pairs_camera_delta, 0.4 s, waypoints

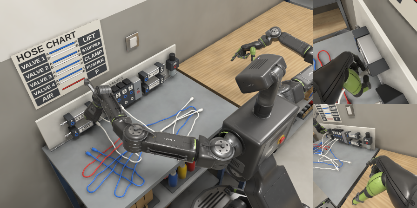R 477 -231 1562, -34 93 13, -84 -36 41, 72, tips 15 -12 123, 15 105 124, 6 44 74, -10 40 66, -21 39 59. L -308 46 1424, 5 16 99, 70 -71 8, 6, tips 18 -31 107, 18 -59 108, 7 -45 62, -10 -43 56, -22 -42 51. Base. Camera 1147, -4 -71 -70

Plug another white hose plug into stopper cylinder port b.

R: position x=-1 y=+0 z=+0 rotation rx=+0.9 ry=+0.1 rz=-0.1 thumb thumb_x=+0 thumb_y=+0 thumb_z=+0 index index_x=+1 index_y=+0 index_z=+1 middle middle_x=+1 middle_y=+0 middle_z=+0 ring ring_x=+0 ring_y=-1 ring_z=+1 little little_x=+0 little_y=+0 little_z=+1 | L: position x=-1 y=+1 z=+1 grip=+9 thumb thumb_x=-1 thumb_y=+5 thumb_z=+0 index index_x=-2 index_y=-8 index_z=+0 middle middle_x=+0 middle_y=+1 middle_z=+7 ring ring_x=+0 ring_y=+2 ring_z=+8 little little_x=+0 little_y=+2 little_z=+6 | base forward=+0 left=+0 turn_left=+0.0
